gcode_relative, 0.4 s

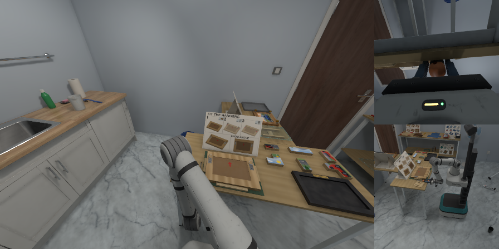R 466 176 817, 99 -4 -12, 4 100 0, 41. Base. Camera 11 166 1531, 82 15 -55, 18 -98 0

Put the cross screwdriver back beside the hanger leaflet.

G91 G1 X-4.3 Y-0.8 Z3.5 A0.2 B10.0 C0.1 S41.4
